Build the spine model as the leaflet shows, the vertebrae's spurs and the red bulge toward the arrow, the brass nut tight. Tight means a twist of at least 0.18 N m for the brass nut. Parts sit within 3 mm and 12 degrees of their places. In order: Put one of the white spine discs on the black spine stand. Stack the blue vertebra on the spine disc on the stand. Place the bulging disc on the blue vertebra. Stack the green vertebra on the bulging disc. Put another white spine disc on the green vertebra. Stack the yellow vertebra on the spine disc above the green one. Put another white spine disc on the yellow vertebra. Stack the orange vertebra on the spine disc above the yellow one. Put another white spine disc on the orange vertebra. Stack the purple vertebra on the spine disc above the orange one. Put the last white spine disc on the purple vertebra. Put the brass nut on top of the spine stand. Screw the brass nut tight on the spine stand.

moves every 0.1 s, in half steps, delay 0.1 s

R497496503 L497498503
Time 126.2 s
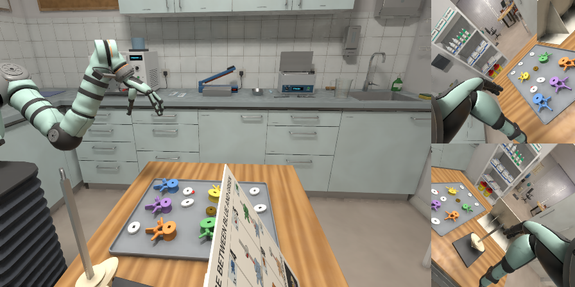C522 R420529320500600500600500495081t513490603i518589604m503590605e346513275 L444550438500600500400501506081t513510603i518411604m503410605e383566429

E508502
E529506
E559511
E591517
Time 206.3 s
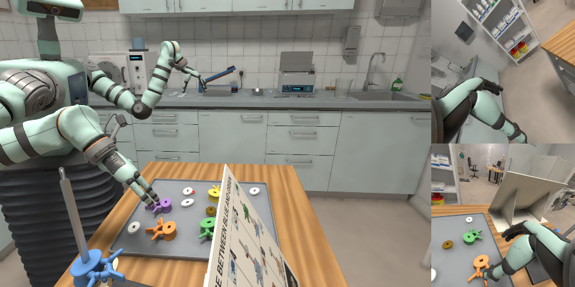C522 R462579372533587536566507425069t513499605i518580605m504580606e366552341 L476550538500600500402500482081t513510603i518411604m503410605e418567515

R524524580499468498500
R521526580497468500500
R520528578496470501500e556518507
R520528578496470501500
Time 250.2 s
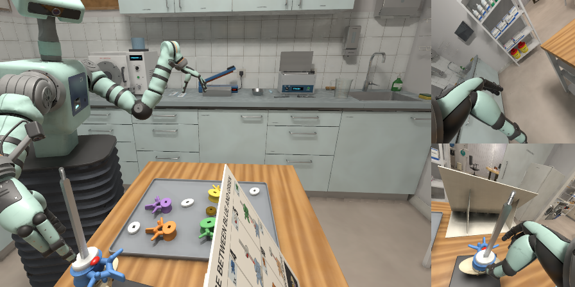C522 R446562316528592527567501425039t512504604i513575606m505537562e378573351 L476550538501600500402500482081t513510603i518411604m503410605e418567514

R491402495496486505500i500503500e499414453
R494402495495486506500t500496500i500504500e499412460
R494402499494484505500t500497500e506412468
R501408507492482506500t500497500i500503500e510416477
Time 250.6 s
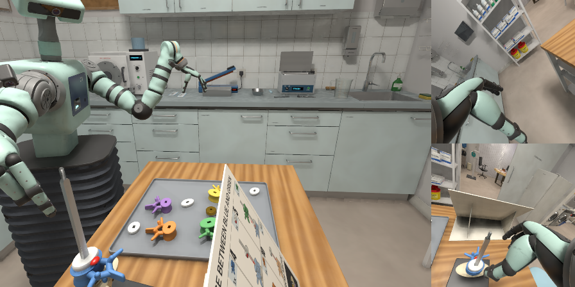C522 R444541314520594526574502433045t513500604i513579606m505537562e378553341 L476550538500600500402500482081t513510603i518411604m503410605e418567514

R507418515489478506500t500497500i500503500e511424484
R516452531486476508500t500497500i500503500e519452493
R528488546483474508500t500497500i500503500e520486500
R538516559482472506500t500497500i500502500e518510504
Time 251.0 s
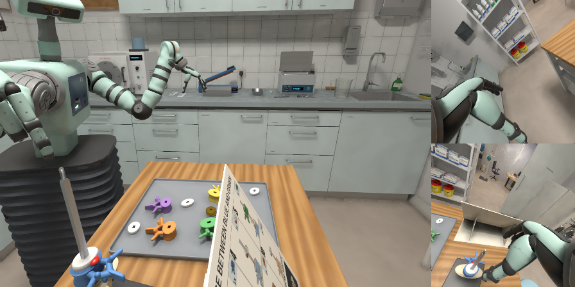C522 R447528319511597520585502447051t513496604i512583606m505537562e381542339 L476550538501600500402500482081t513510603i518411604m503410605e418567514

R540536565482474503500t500497500i500502500
R539548566482476503500i500502500
R537556565484476502500t500498499i500503499
R537558565486476501500t500498499
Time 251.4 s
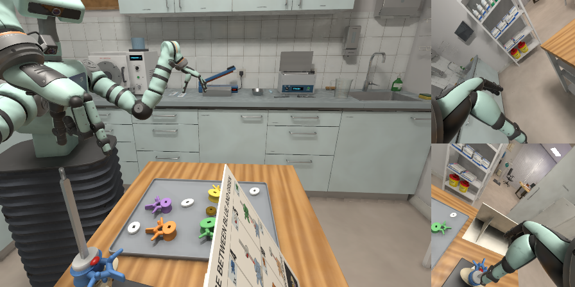C522 R456537332504600507593499464056t513493604i512585605m505537562e384549341 L476550538500600500402500482081t513510603i518411604m503410605e418567514

R539558563484476499500e527550519
R540558565483478501500t500497499i500502499e530554522
R540558565483478501500t500498500e532554526
R540558562484476499500e530554530
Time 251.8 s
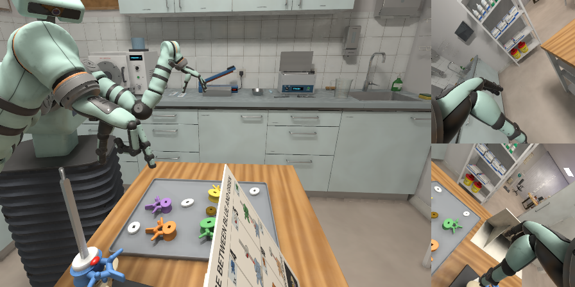C522 R465551345502600495598497481060t513490603i512588604m505537562e390559345 L476550538500600500402500482081t513510603i518411604m503410605e418567514

R539560561484476499500e528554534
R537560557483476498500e527556538
R537562557483476498500e526556540
R540564555482476499500e525552542
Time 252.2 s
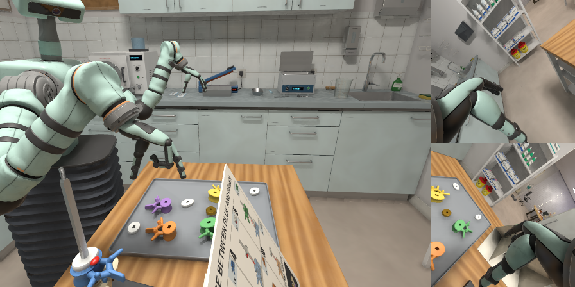C522 R475565358504598482600495500061t513489603i512589604m505537562e396571353 L476550538500600500402500482081t513510603i518411604m503410605e418567514

R540564552480476497500e520548543
R539566548480474497500e513544540
R539568543480474497500e508538537
R538570539479474499500e506532534
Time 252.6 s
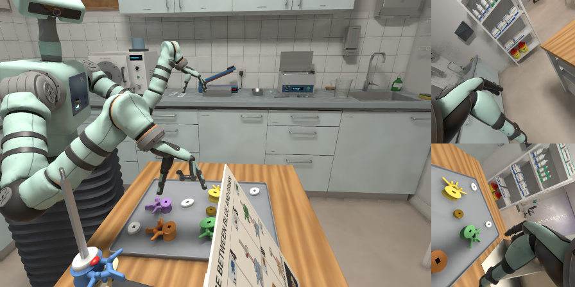C522 R485580368509595469598496519061t513489603i512589604m505537562e399580362 L476550538500600500402500482081t513510603i518411604m503410605e418567514

R537568535479474499500
R533558530482478496500
R527548525486482495500
R519536518490486497500
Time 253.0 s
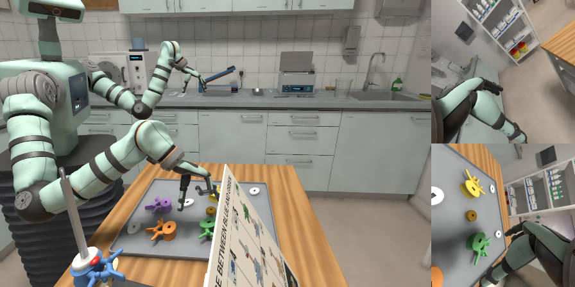C522 R493594375517589458593500537061t513490603i512589604m505537562e400584367 L476550538500600500402500482081t513510603i518411604m503410605e418567514

R510526513493490498500
R503512508
hold
hold
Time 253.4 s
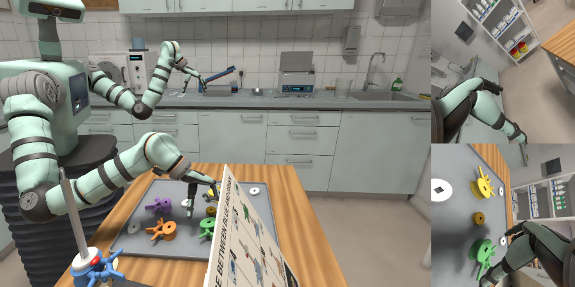C522 R496600378521587455591500542061t513490603i512589604m505537562e400585368 L476550538500600500402500482081t513510603i518411604m503410605e418567514

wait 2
R497496500
R499496498
hold
R497494500
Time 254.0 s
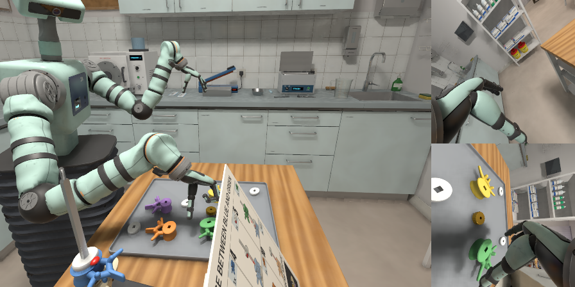C522 R496600377521587455591500542061t513490603i512589604m505537562e400585367 L476550538500600500402500482081t513510603i518411604m503410605e418567514

hold
R497496502
hold
hold
hold
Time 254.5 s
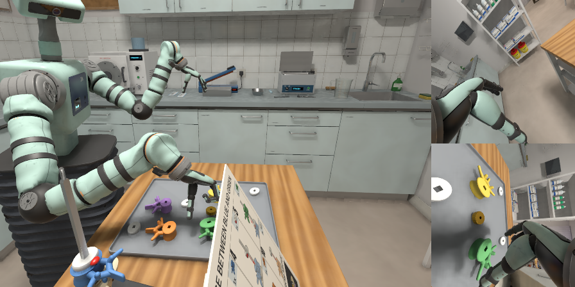C522 R496599377521587455591500542061t513489603i512589604m505537562e400585367 L476550538500600500402500482081t513510603i518411604m503410605e418567514

hold
Ri501500500m500500501
Ri502500501m499501512
Ri504501501m498514532
Ri504500501m498534540
Rm499544529
Ri502500500m500534513
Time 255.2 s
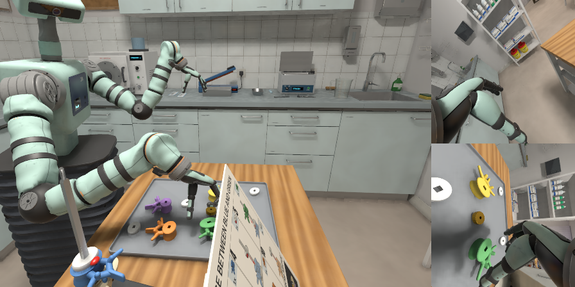C522 R496599377521587455591500542071t513489603i517589604m503557600e400585367 L476550538500600500402500482081t513510603i518411604m503410605e418567514

Rm500522501
Rm500512499
Ri500499500m500503499
R498498501t500506501i500491501m500495500
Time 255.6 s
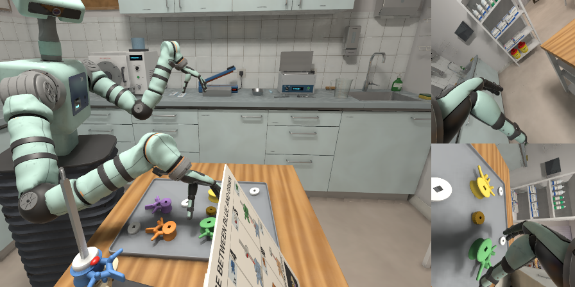C522 R496599377521587455591500542081t513490603i518589604m503587605e400585367 L476550538500600500402500482081t513510603i518411604m503410605e418567514

R498502501t500511501m500495500
R497506502497500500500t500508501i500493501m500495500
R497510502t500505500i500497500m500495500
R500514503t500503500i500496500m500498500
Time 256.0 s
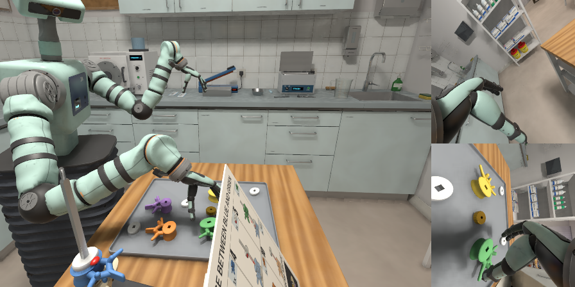C522 R496601377521586454591501542069t513499605i518580605m503581605e400586368 L476550538500600500402500482081t513510603i518411604m503410605e418567514

R500518503t500501500i500499500m500498500
R497520502
R497522502
R498518501
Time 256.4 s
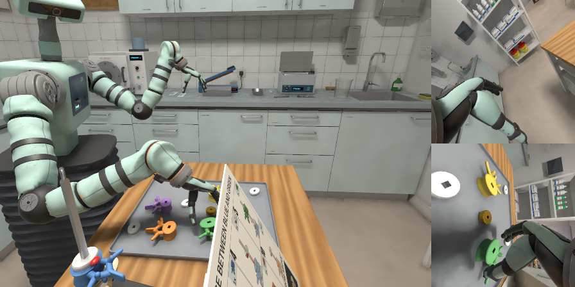C522 R496606377521586454591501542066t513500605i518578605m503579605e398587369 L476550538500600500402500482081t513510603i518411604m503410605e418567514

R498514501
R498510501
R498508501
hold
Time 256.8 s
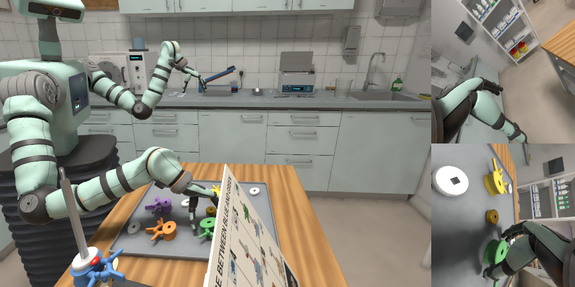C522 R496610377521586454591500542066t513500605i518578605m503579605e398588369 L476550538500600500402500482081t513510603i518411604m503410605e418567514

hold
hold
Rt500505500i500495500m500495500
hold
Rt500505500m500495500
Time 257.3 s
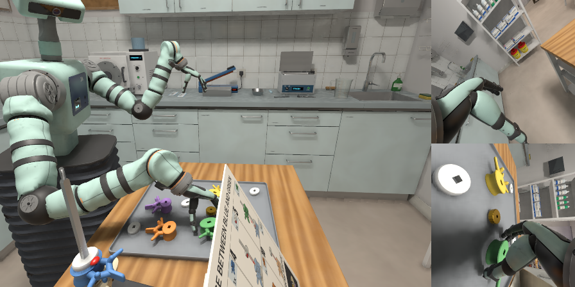C522 R496610377521586454591500542061t513502605i518576605m503576605e397588369 L476550538500600500402500482081t513510603i518411604m503410605e418567514

Rt500505500i500495500m500495500
Rt500505500i500495500m500495500
Rt500504500i500495500m500495500
Rt500504500i500495500m500495500
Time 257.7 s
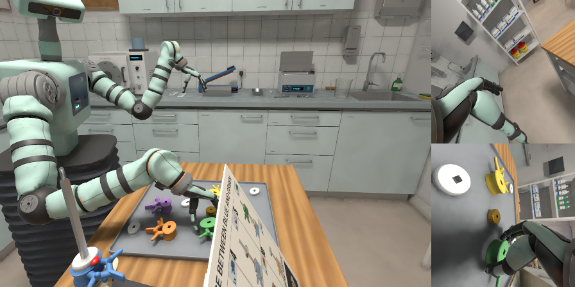C522 R496610377521586454591500542050t513508605i518570605m504570605e397588369 L476550538500600500402500482081t513510603i518411604m503410605e418567514

Rt500504500i500495500m500495500
Rt500499500i500500499m500495500
Rt500503500i500499500m500499500
Rt500509499i500496499m500499499
Rt501515498i500492499m500498499
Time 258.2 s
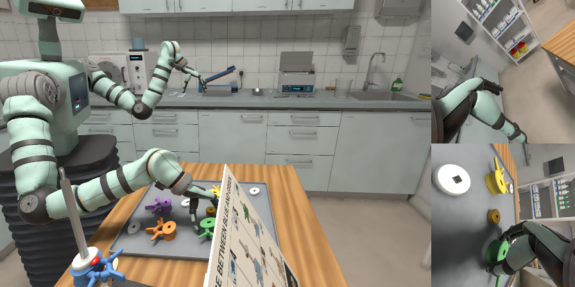C522 R496610377521586454591500542045t513509605i518567605m504567605e397588369 L476550538500600500402500482081t513510603i518411604m503410605e418567514

Rt501515498i500491499m500496499
Rt501514498i499490499m500494499
hold
hold
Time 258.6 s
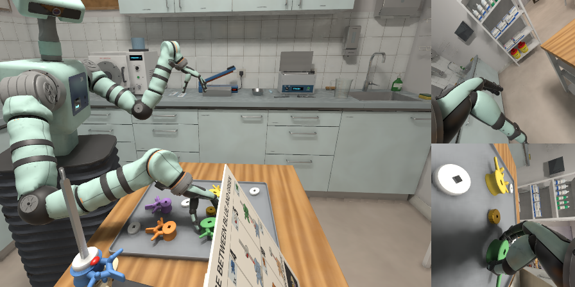C522 R496610377521586454591500542043t513511604i518566605m503566605e397588369 L476550538500600500402500482081t513510603i518411604m503410605e418567514

R498486501
R498472501
R497456502
R497444502
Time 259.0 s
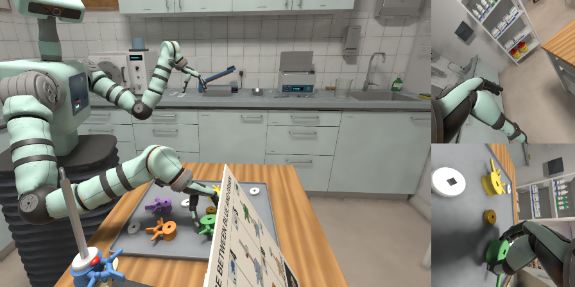C522 R496605377521586454591500542043t513511604i517566605m503566605e399586368 L476550538500600500402500482081t513510603i518411604m503410605e418567514

R500432503500498500500
R500422503500496500500
R500416507503492500500e530474490
R505414509504488499500e534470489
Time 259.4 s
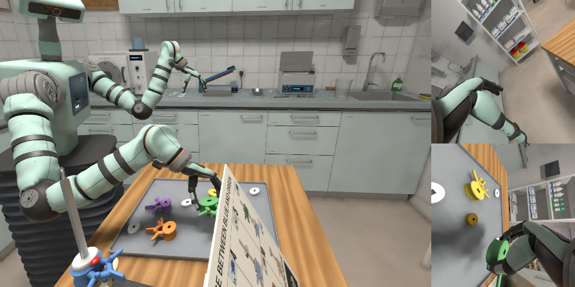C522 R497590378523587456589500545043t513511604i517566605m503566605e404581366 L476550538500600500402500482081t513510603i518411604m503410605e418567514

R506416511507482500500e535464486
R507418512507480499500
R509416511510476500500t500514498i500491499
R506416508510474500500
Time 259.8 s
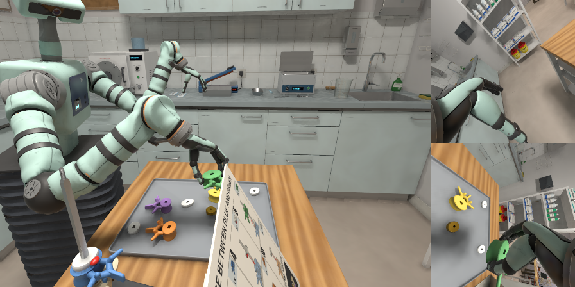C522 R499572381529589465581497558043t513511604i517566605m503566605e411572362 L476550538500600500402500482081t513510603i518411604m503410605e418567514

R496418495507474499500
R485420484506474501500e513454480
R474426472504476502500e504458479
R466432463503478500500
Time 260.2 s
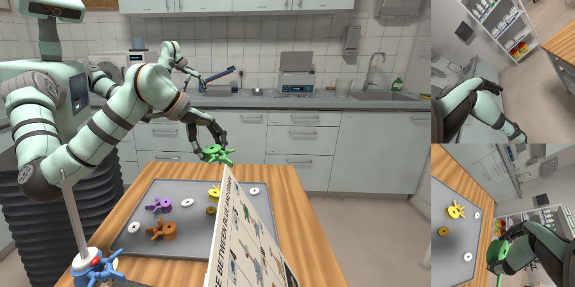C522 R497555378534591475568494573043t513511604i518566605m503566605e413562357 L476550538500600500402500482081t513510603i518411604m503410605e418567514

R461442457500482500500
R458448452498484501500
R454452450497484500500
R451458447497486500500
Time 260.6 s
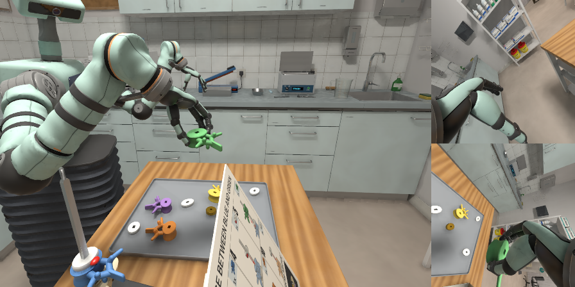C522 R488544367538590480557494582043t513511604i518566605m503566605e408554350 L476550538500600500402500482081t513510603i518411604m503410605e418567514

R448462446497488500500e471478479
R447464445496488501500e474480482
R449466444494490499500
R452466444494490499500
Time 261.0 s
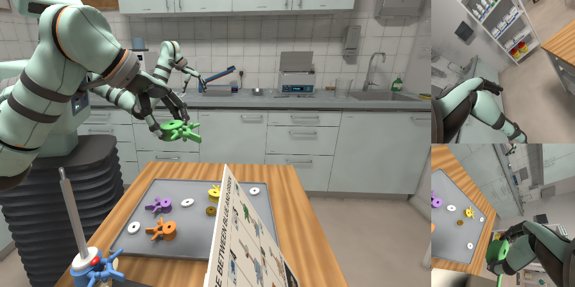C522 R477536355541589481549496587043t513511604i518566605m503566605e401549346 L476550538500600500402500482081t513510603i518411604m503410605e418567514

R450468442496490501500
R449470441494490499500
R448470442494490499500
R446472443494490499500
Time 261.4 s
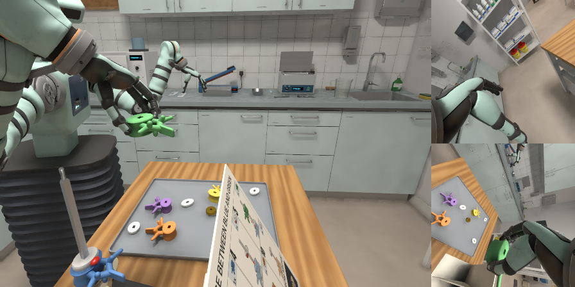C522 R467529342544588482541498591043t513511604i518566605m503566605e394543342 L476550538500600500402500482081t513510603i518411604m503410605e418567514

R446474443494490499500
R448476442497492500500
R448480439496492501500
R449488441494492499500e465468491
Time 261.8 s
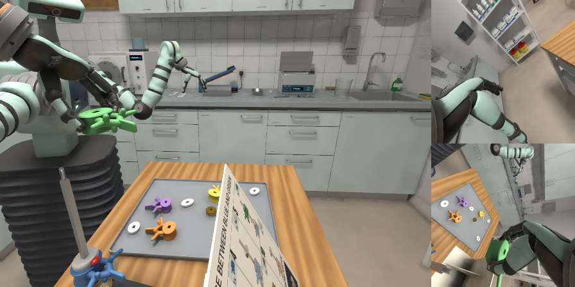C522 R456524329547587484533499594043t513511604i518566605m503566605e388537340 L476550538500600500402500482081t513510603i518411604m503410605e418567514

R457506455496494498500e465482491
R470524470497496500500e468500494
R482528483e480510497
R490524493e490510497
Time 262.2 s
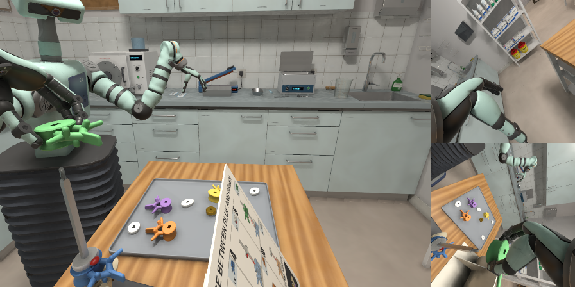C522 R450528322549586485529500596043t513511604i518566605m503566605e381536339 L476550538500600500402500482081t513510603i518411604m503410605e419567514

R494512499
hold
hold
hold
R496498501
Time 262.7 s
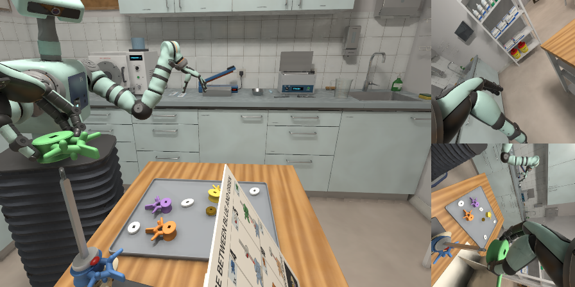C522 R449530321548586484530501595043t513511604i518566605m503566605e380537339 L476550538500600500402500482081t513510603i518411604m503410605e418567514

hold
R497500500498502501500
R497500500
R497502500
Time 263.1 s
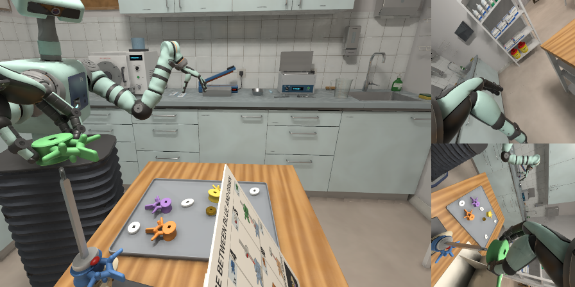C522 R449531321548586483531502595043t513511604i518566605m503566605e380538339 L476550538500600500402500482081t513510603i518411604m503410605e418567514

R496502501
R497502502
R497502502
R497502502
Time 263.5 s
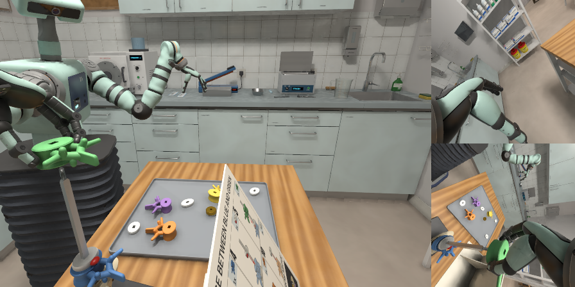C522 R449533321548586483531502595043t513511604i518566605m503566605e380539339 L476550538500600500402500482081t513510603i518411604m503410605e418567514

R497502502
R497502502
R497502502
R496504501
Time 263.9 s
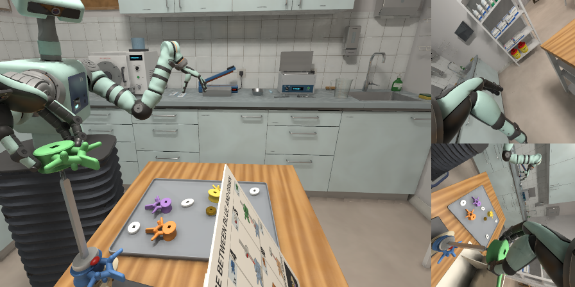C522 R449534321548586483531502595043t513511604i518566605m503566605e380540339 L476550538500600500402500482081t513510603i518411604m503410605e418567514

R496504501
R497502502
R498502504
R497502502
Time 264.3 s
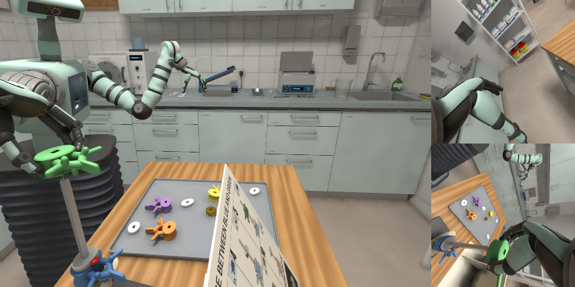C522 R449536321548586483531502595043t513511604i518566605m503566605e380541339 L476550538500600500402500482081t513510603i518411604m503410605e418567514

R497500502502500499500
R497500502
R497502502
R497502502
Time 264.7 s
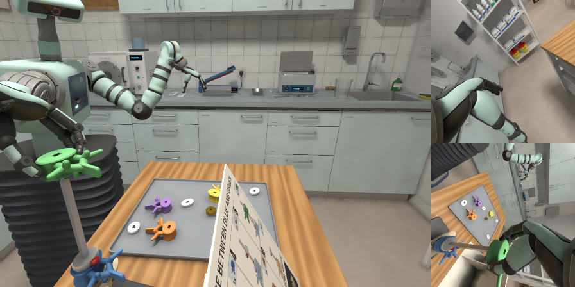C522 R449537321548586484531501595043t513511604i518566605m503566605e379542339 L476550538500600500402500482081t513510603i518411604m503410605e418567514

R497502502
R497502502
R497502502
R497502502
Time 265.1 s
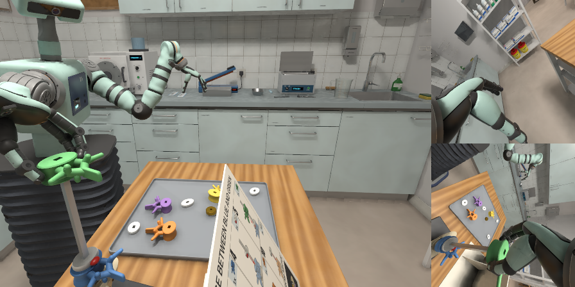C522 R449538321548586484531501595043t513511604i518566605m503566605e379543339 L476550538500600500402500482081t513510603i518411604m503410605e418567514

R497502502
R497502502
R496502501
R496502501
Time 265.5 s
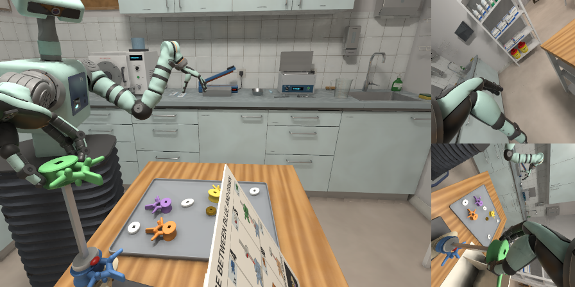C522 R449540321548586484531501595043t513511604i518566605m503566605e379544340 L476550538500600500402500482081t513510603i518411604m503410605e418567514

R497502502
R497504502
R496504501
R496504501
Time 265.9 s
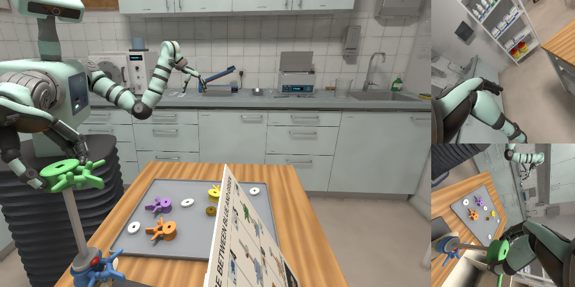C522 R449541321548586484531501595043t512511604i518566605m503566605e379546340 L476550538500600500402500482081t513510603i518411604m503410605e418567514

R497506502
R497508502
R496506501
R496506501
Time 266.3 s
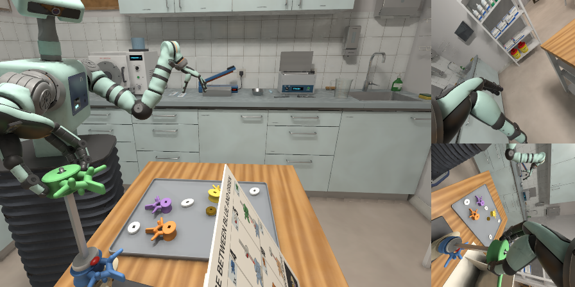C522 R449543321548586484531501595043t512511604i518566605m503566605e379547340 L476550538500600500402500482081t513510603i518411604m503410605e418567514

R497496502
hold
hold
hold
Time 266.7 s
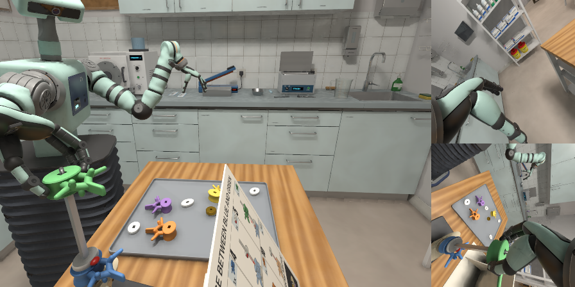C522 R449543321548586484531501595043t512511604i518566605m503566605e379547340 L476550538500600500402500482081t513510603i518411604m503410605e418567514

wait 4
R497498502
R497500502
R496500501
R497502500t502514499i499490499m501494499
R498506501
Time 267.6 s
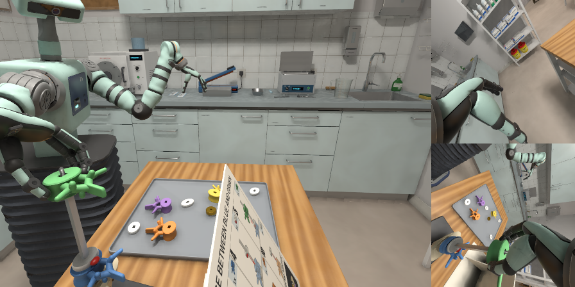C522 R449544321548586484531501595043t512511604i518566605m503566605e379548340 L476550538500600500402500482081t513510603i518411604m503410605e418567514

R497508502
R496508501
R497506500
R497506500
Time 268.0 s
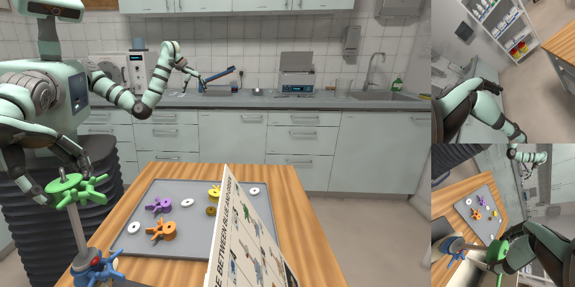C522 R449547321548586484531501595043t513511605i517566605m504566605e379550341 L476550538500600500402500482081t513510603i518411604m503410605e418567514

R496508501
R497508500
R497508500
R496508501
